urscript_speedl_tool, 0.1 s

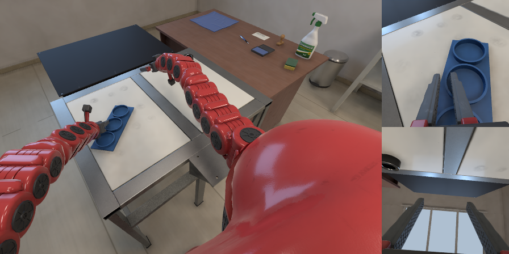R -195 509 798, -54 50 68, -78 0 -62, 80. L -389 631 542, -11 62 78, 99 0 14, 19. Camera 664, 0 77 63, 100 0 0

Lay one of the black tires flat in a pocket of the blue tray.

speedl(in_tool([0.000, 0.000, 0.000, 0.00, 0.00, 0.00]), a=5) # right
rq_move(0) # right
speedl(in_tool([-0.010, -0.003, 0.006, 0.00, 0.00, 0.00]), a=5) # left
rq_move(194) # left
